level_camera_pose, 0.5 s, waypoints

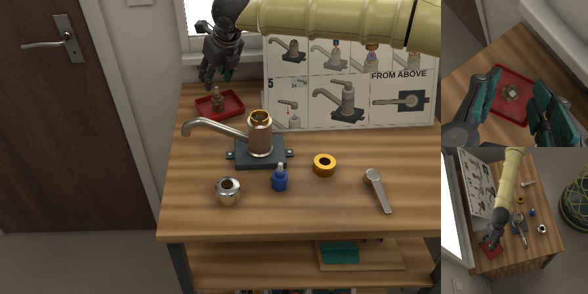R -51 497 794, -24 89 39, 85 -1 53, 48. Camera 1450, -5 69 72, 100 7 0
R487624448476589539585499553048

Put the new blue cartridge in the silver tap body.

R507613407490598517568494574048
